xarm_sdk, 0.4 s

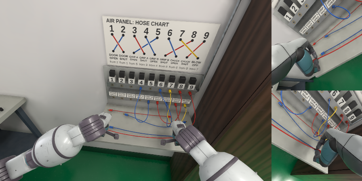R 730 -142 69, 14 -13 -98, 92 38 8, 0, tips 24 43 133, 27 71 135, 8 56 80. L 573 235 68, 0 18 -98, -92 -39 -8, 0, tips 24 -43 133, 27 -72 135, 9 -56 80. Base. Camera 276 -102 708, 70 35 -63, 48 -88 4
right.set_servo_cartesian([730.5, -142.3, 69.1, 175.5, 9.8, 111.7])
right.set_gripper_position(0)
right.move_thumb(24.4, 43.3, 133.0)
right.move_index(27.0, 71.1, 135.5)
right.move_middle(8.4, 55.6, 79.5)
left.set_servo_cartesian([572.7, 235.0, 68.4, -175.5, 9.4, -65.9])
left.set_gripper_position(0)
left.move_thumb(24.4, -43.4, 132.8)
left.move_index(27.3, -71.5, 135.3)
left.move_middle(8.7, -55.6, 80.3)
base.move(0.0, 0.0, 0.0)

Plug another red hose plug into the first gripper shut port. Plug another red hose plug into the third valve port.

right.set_servo_cartesian([722.6, -127.2, 119.1, 176.1, 9.9, 129.5])
right.move_thumb(25.5, 51.0, 129.9)
right.move_index(29.0, 63.7, 131.3)
right.move_middle(8.3, 55.6, 79.4)
left.set_servo_cartesian([574.5, 226.5, 110.9, -174.8, 8.4, -83.4])
left.move_thumb(25.4, -50.2, 130.5)
left.move_index(28.3, -65.1, 131.8)
left.move_middle(8.7, -55.6, 79.0)
